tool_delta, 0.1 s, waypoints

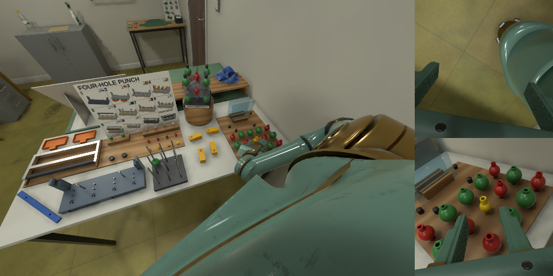R 227 541 398, 41 41 82, 89 0 -45, 40. L -293 669 -246, 0 100 0, 79 0 62, 110. Base. Head -38 51. Camera 1418, 0 78 63, 100 0 0

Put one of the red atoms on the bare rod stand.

R457499522500500500500 L500500500 E501500
